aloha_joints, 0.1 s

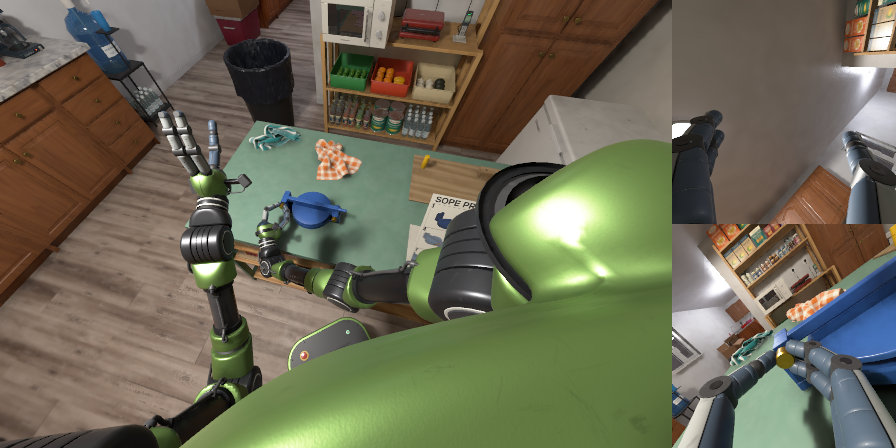R joints -38 20 42 -132 -64 -110, 639 -49 72, 73 -68 -1, -59 -63 -51, 9, tips 0 -15 145, 12 10 145, -12 12 145. L joints -20 0 135 1 -35 -1, 555 50 535, 61 -22 76, 72 -26 -65, 126, tips 0 75 145, 12 -74 147, -12 -74 147. Torso joints 689. Base. Camera 92 -27 818, 45 -22 -87, -43 -90 0
[-0.345, -0.003, 2.358, 0.011, -0.612, -0.013, 1.00, 0.000, 0.075, 0.145, 0.012, -0.074, 0.147, -0.012, -0.074, 0.147, -0.668, 0.354, 0.728, -2.297, -1.120, -1.913, 0.07, 0.000, -0.015, 0.145, 0.012, 0.010, 0.145, -0.012, 0.012, 0.145, 0.689, 0.000, 0.000, 0.000]

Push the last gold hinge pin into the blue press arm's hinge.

[-0.345, -0.002, 2.356, 0.010, -0.612, -0.013, 1.00, 0.000, 0.075, 0.145, 0.012, -0.074, 0.147, -0.012, -0.074, 0.147, -0.644, 0.360, 0.718, -2.314, -1.107, -1.895, 0.00, 0.000, 0.011, 0.132, 0.012, -0.015, 0.132, -0.012, -0.008, 0.135, 0.689, 0.000, 0.000, 0.000]
